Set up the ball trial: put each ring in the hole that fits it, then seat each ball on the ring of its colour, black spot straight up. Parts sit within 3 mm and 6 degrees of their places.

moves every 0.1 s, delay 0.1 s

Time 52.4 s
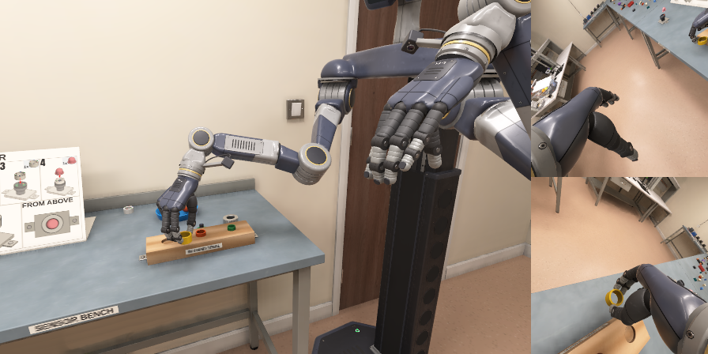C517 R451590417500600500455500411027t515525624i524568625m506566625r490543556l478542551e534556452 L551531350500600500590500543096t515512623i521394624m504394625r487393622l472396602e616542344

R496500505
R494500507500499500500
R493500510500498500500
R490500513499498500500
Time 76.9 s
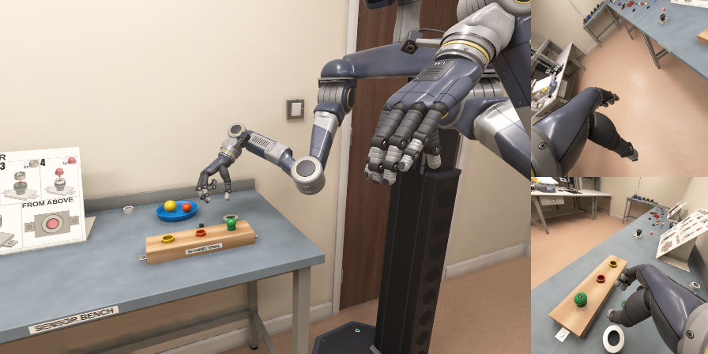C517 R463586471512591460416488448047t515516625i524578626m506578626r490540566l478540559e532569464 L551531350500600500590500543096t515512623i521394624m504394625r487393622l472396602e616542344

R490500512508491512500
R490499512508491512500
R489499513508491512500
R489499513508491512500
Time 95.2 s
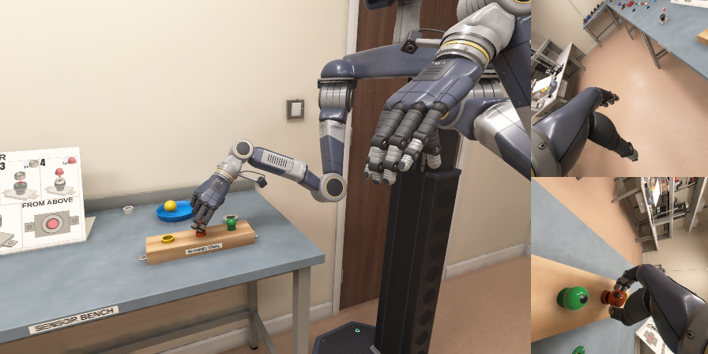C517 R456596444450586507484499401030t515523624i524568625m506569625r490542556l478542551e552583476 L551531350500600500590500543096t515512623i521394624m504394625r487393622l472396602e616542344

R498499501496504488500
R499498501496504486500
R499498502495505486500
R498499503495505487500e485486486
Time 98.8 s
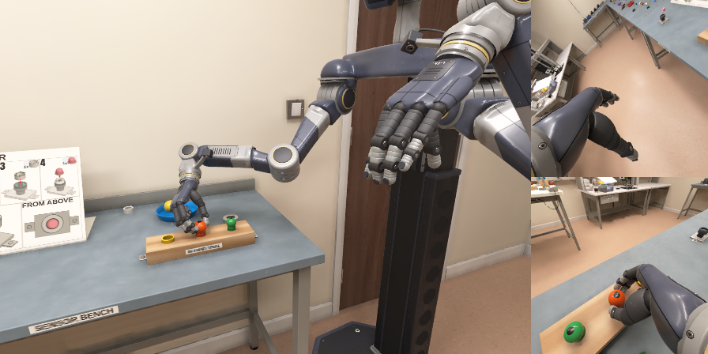C517 R454598444548583470443503418030t515523624i524568625m506569625r489543556l478542551e517559467 L551531350500600500590500543096t515512623i521394624m504394625r487393622l472396602e617542344

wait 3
Rm499495498
hold
hold
Ri500497500
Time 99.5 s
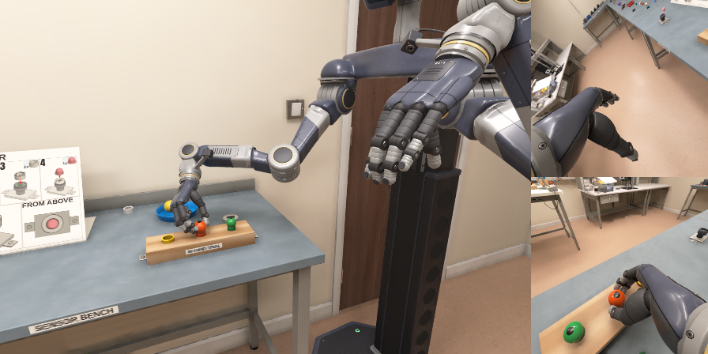C517 R454598444548583470443503418030t515523624i524568625m506568625r489543556l478542551e516559467 L551531350500600500590500543096t515512623i521394624m504394625r487393622l472396602e617542344

R501500501
hold
hold
hold
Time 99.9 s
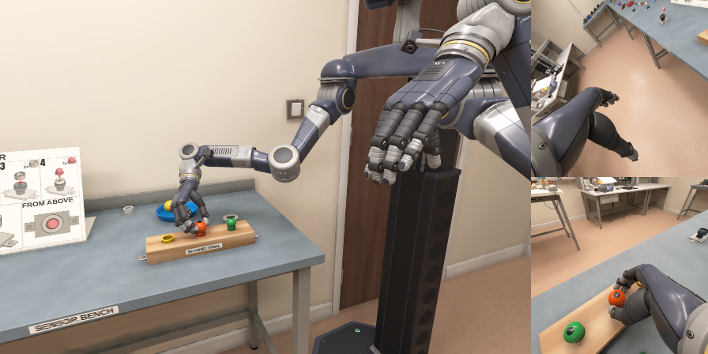C517 R454598444548583470443503418030t515523624i524568625m505568625r489543556l478542551e517559467 L551531350500600500590500543096t515512623i521394624m504394625r487393622l472396602e616542344

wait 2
Rt499506499i500498499m500497499
Rt500501500i500499500m500499500
Rt500499500i500501500m500501500
Rt500498500i500503500m500502500
Rt500497500i500504500m500504500
Rt500495500i500507500m500506500r500500501l500500501
Rt500490500i500511500m500511500r500498504l500499504
Rm501509500r500499503l500499503
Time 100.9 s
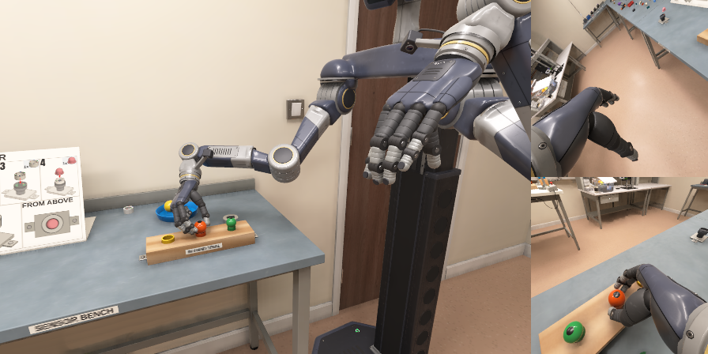C517 R454598444548583470443503418042t515518624i524575625m505575625r490543557l478542551e517559467 L551531350500600500590500543096t515512623i521394624m504394625r487393622l472396602e617542344

Rm501506500r500498506l501498505
Rl500500503
Rr500500504l500500503
Rr500500502l501500502
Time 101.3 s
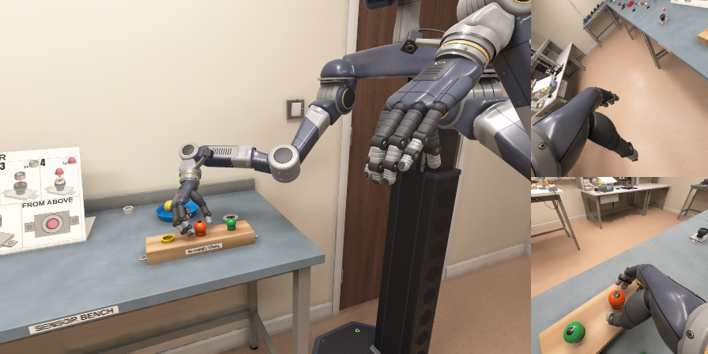C517 R454598444548583470443503418056t515511624i524582625m506582625r490540563l478540557e517559467 L551531350500600500590500543096t515512623i521394624m504394625r487393622l472396602e617542344

Rr500500502l501500501
Rl501500501
Rr500500501
Rl500499501
Rr500500501
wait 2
R500498502
R499494503
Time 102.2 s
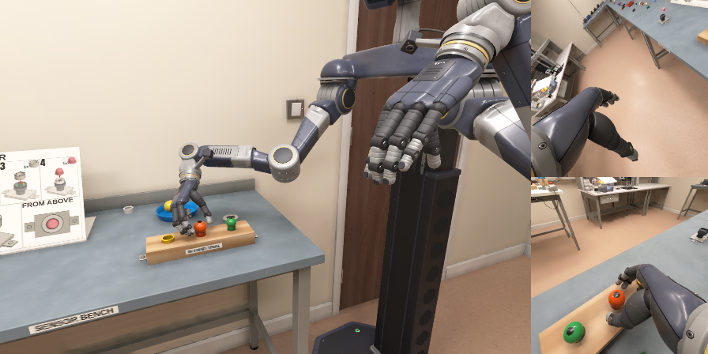C517 R454598444548583470443503418057t515511624i524582625m506582625r490540566l478539559e517559467 L551531350500600500590500543096t515512623i521394624m504394625r487393622l472396602e617542344

R497490504
R496486504e493491498
R495481505
R494478506
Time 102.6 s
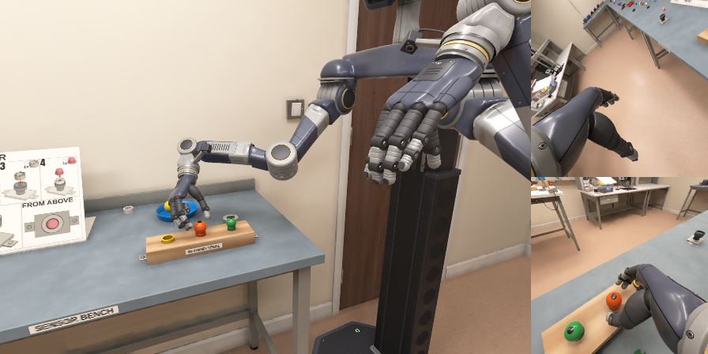C517 R452592446548583470443503418057t515511624i524582625m506582625r490540566l478539559e514556467 L551531350500600500590500543096t515512623i521394624m504394625r487393622l472396602e616542344

R492480511501501501500
R490483516503501503500
R487488521504500505500
R486493525504500506500
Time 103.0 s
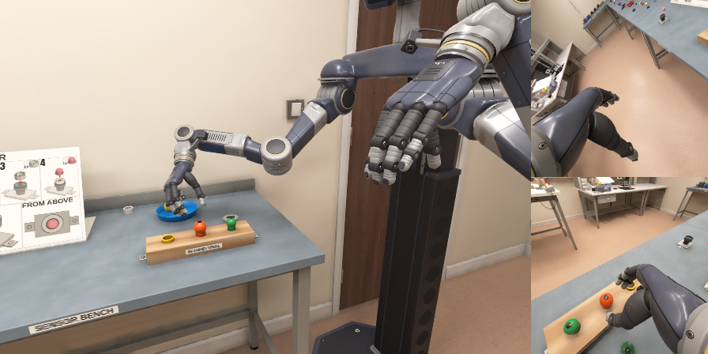C517 R447585452544586473442504418057t515511624i524582625m506582625r490540566l478539559e510553469 L551531350500600500590500543096t515512623i521394624m504394625r487393622l472396602e616542344

R486497526504501506500
R485499526505501507500
R484500526505501507500
R483500526505501507500e490495510
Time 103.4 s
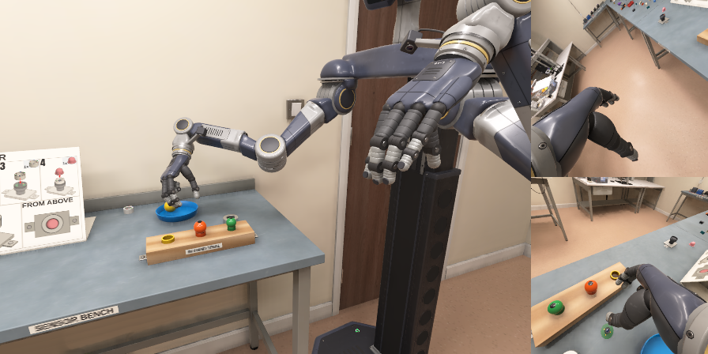C517 R440584464535591479441505420057t515511624i524582625m506582625r490540566l478539559e506553474 L551531350500600500590500543096t515512623i521394624m504394625r487393622l472396602e616542344

R483500526505501507500
R484501526505501507500
R485502526505501508500
R484501526505501508500
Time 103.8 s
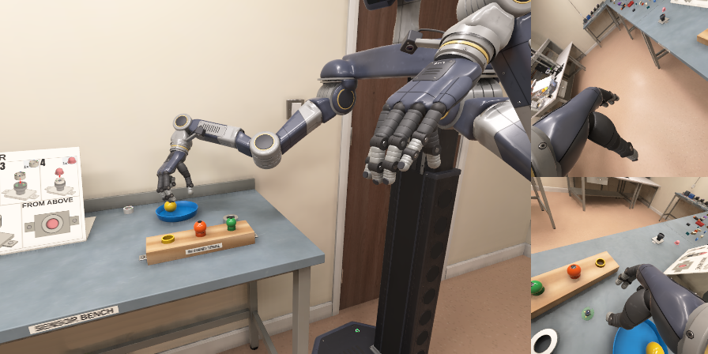C517 R433585476525596486439504421057t515511624i524582625m506582625r490540566l478539559e503551479 L551531350500600500590500543096t515512623i521394624m504394625r487393622l472396602e616542344

R485500526505501507500
R486499526505501507500
R486499526505501507500
R485499526505501507500
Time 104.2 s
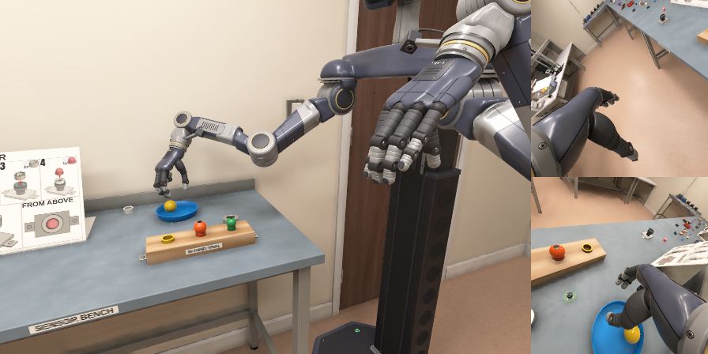C517 R426585486516599493438505422057t515511624i524582625m506582625r490540566l478539559e501551483 L551531350500600500590500543096t515512623i521394624m504394625r487393622l472396602e616542344

R484499527505500507500
R484500526505500508500
R485502524505501507500e495496509
R488505522504501506500
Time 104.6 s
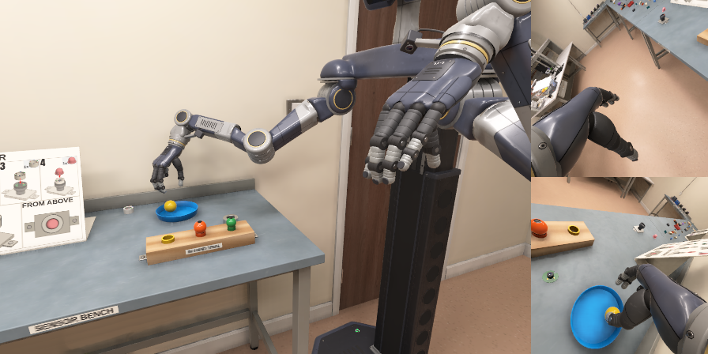C517 R418586499504600502436504423057t515511624i524582625m506582625r490540566l478539559e497550490 L550531350500600500590500543096t515512623i521394624m504394625r487393622l472396602e616542344

R491511517503501504500
R494517511
R497517507500500501500
R498514505
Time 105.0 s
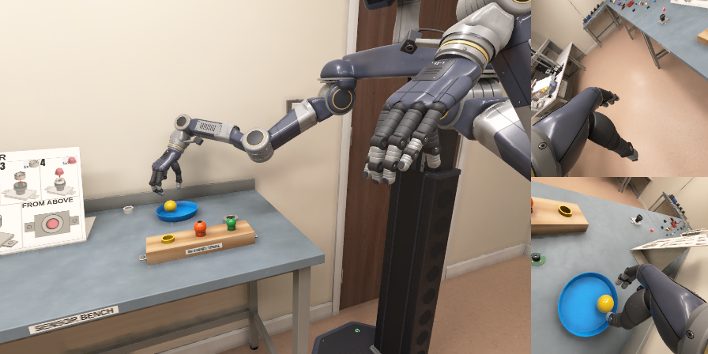C517 R415592505501600505436504423057t515511624i524582625m506582625r490540566l478539559e497551494 L550531350500600500590500543096t515512623i521394624m504394625r487393622l472396602e616542344

R499510503
R500506501
hold
hold
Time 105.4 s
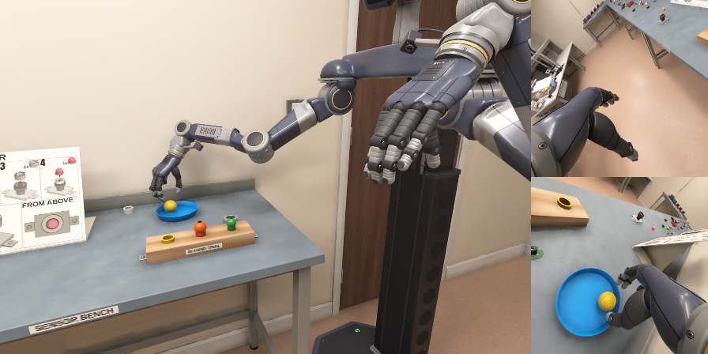C517 R414595506500600505436504423057t515511624i524582625m506582625r490540566l478539559e497551495 L551531350500600500590500543096t515512623i521394624m504394625r487393622l472396602e616542344

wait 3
R502499500
hold
R501500500
hold
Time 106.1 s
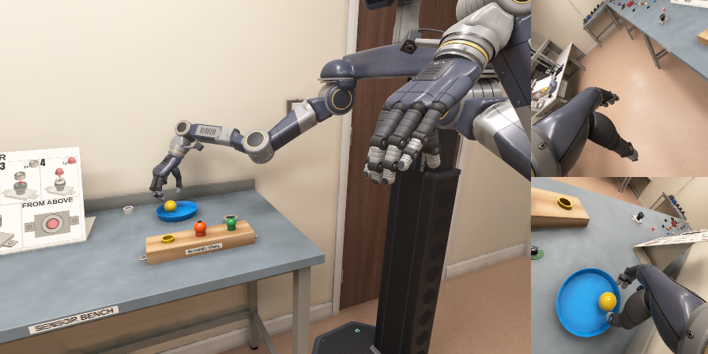C517 R414595505500600505436504423057t515511624i524582625m506582625r490540566l478539559e497551495 L551531350500600500590500543096t515512623i521394624m504394625r487393622l472396602e616542344

hold
R501500501
R501502500
R501505500
R501508500
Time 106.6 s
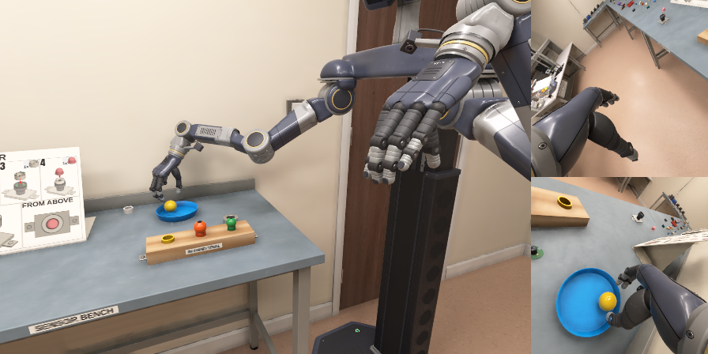C517 R414596505500600505436504423057t515511624i524582625m506582625r490540566l478539559e497552495 L551531350500600500590500543096t515512623i521394624m504394625r487393622l472396602e616542344

R501510501
R501512501501500501500
R501512501
R501511501
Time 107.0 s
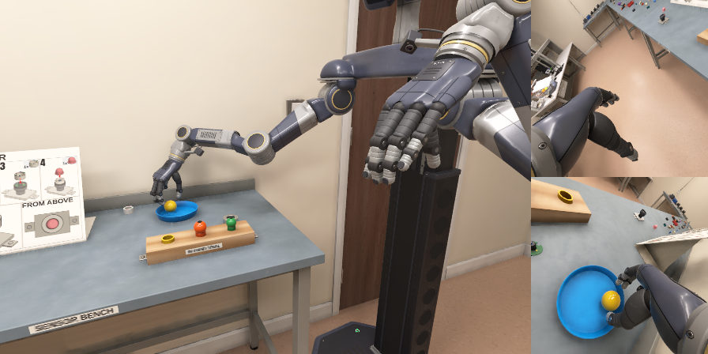C517 R414601505500600505436504423057t515511624i524582625m506582625r490540566l478539559e498553495 L550531350500600500590500543096t515512623i521394624m504394625r487393622l472396602e616542344

R501510501
R501509501
R500506501
R500503501
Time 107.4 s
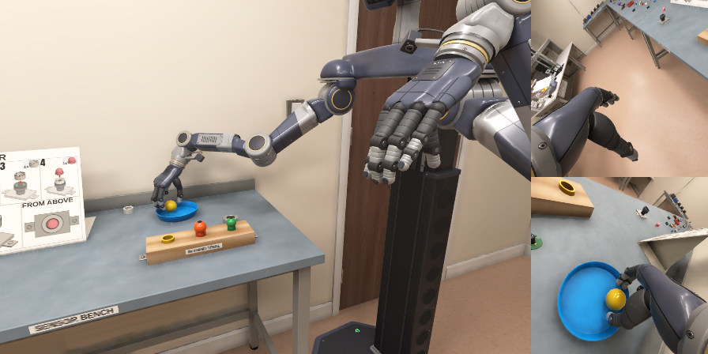C517 R414605505500600506436504423057t515511624i524582625m506582625r490540566l478539559e499555496 L551531350500600500590500543096t515512623i521394624m504394625r487393622l472396602e616542344

hold
R501499500
R501499500
hold
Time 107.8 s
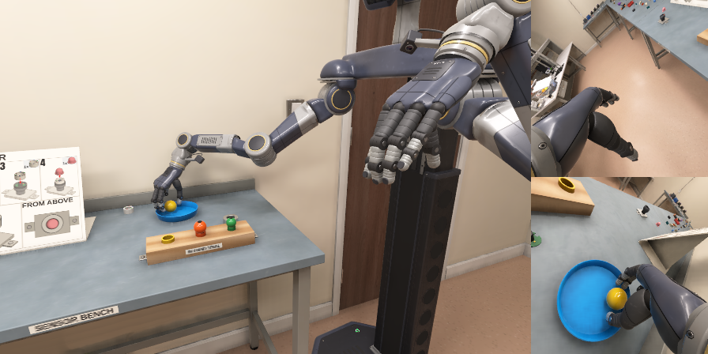C517 R414606505500600506436504423057t515511624i524582625m506582625r490540566l478539559e499555497 L550531350500600500590500543096t515512623i521394624m504394625r487393622l472396602e616542344

hold
Rt500506500i499495500m500495500
hold
Ri500495500m500495500
Rt500504500i500495500m500495500
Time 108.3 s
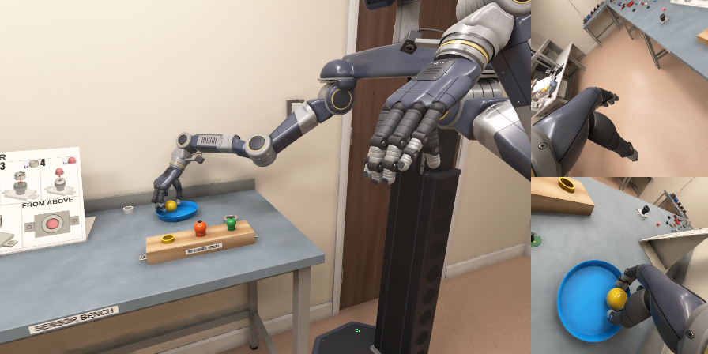C517 R414606505500600506436504423047t515516624i523578625m506578625r490540566l478539559e499555497 L550531350500600500590500543096t515512623i521394624m504394625r487393622l472396602e616542344

Rt500504500i500495500m500496500
Ri500495500m500496500
Rt500499500i500495500m500495500
Rt500503500i500499500m500499500
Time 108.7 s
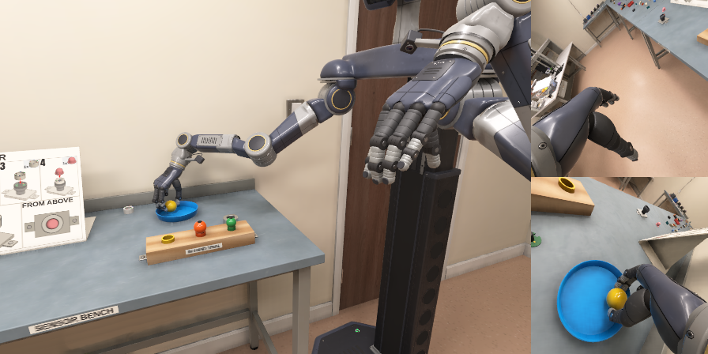C517 R414606505499600506436504423040t515517624i524572625m506573625r490540566l478539559e499555497 L550531350500600500590500543096t515512623i521394624m504394625r487393622l472396602e616542344

Rt500508499i500499500m500499500r500500498l501500499
Rt501514498i500498499m500498499r500500497l501500497
Rt501512498i499496499m500496499
Rt501512498i499493499m500493498r500500497l501500497
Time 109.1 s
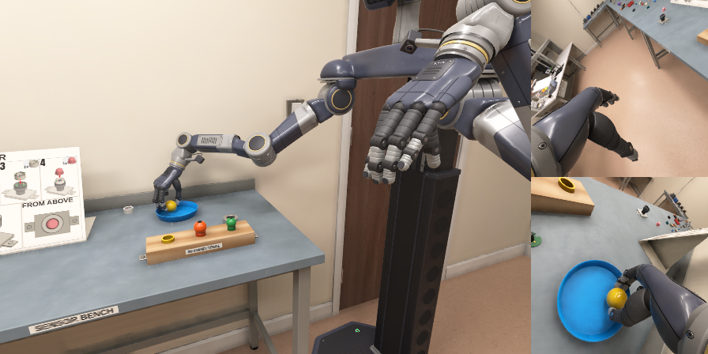C517 R414606505500600506436504423038t515520624i524573625m506574625r490540564l479539557e499555497 L551531350500600500590500543096t515512623i521394624m504394625r487393622l472396602e616542344

Rr500500497
Rl501501498
Rr500500497l500500498
R501498501
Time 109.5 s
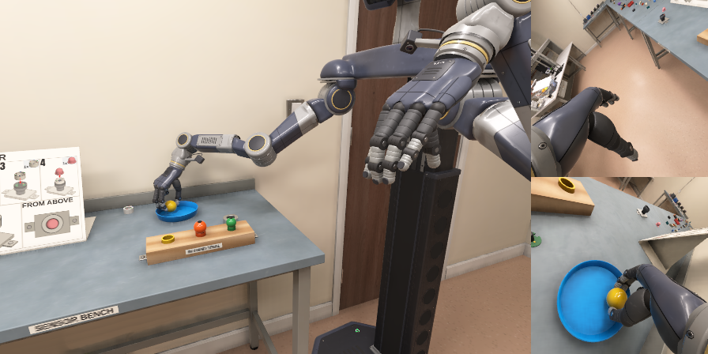C517 R414606505500600506436504423038t515520624i524572626m506573625r490540560l479540554e499555497 L551531350500600500590500543096t515512623i521394624m504394625r487393622l472396602e616542344

R502496500r500501497l500500498
R502493500500500501500
R502489499
R502484498501500501500r500501499l500501499
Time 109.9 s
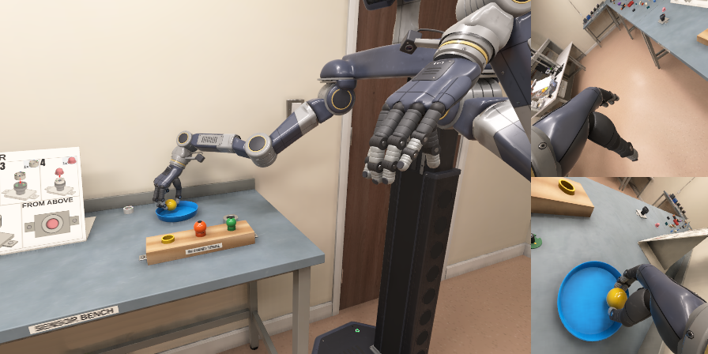C517 R414605505499600506436504423038t515520624i524572626m506573625r490541558l479540552e499555496 L550531350500600500590500543096t515512623i521394624m504394625r487393622l472396602e616542344

R503479497501499502500
R504476496501499502500e501496489
R504475495502500503500r500501499l500501499e501496487
R505478493503500503500
